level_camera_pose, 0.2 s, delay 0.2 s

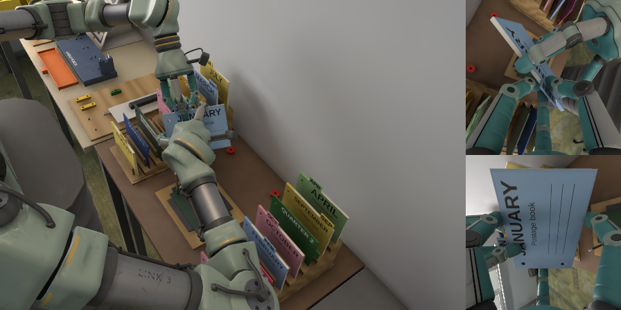R -64 642 674, -5 53 85, -31 80 -52, 121, tips 0 -68 147, 58 34 147, -61 35 147. L -83 609 704, 25 82 -51, 0 -53 -85, 1, tips 0 11 146, 3 -5 145, -7 -4 144. Base. Camera 870, 4 73 68, 100 -5 0
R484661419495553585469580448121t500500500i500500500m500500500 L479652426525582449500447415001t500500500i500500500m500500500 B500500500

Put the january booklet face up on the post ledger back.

R484661419495553584469580448104t500515501i493495500m504498501 L479653426525582449500447415000t500493497i492505495m507504495
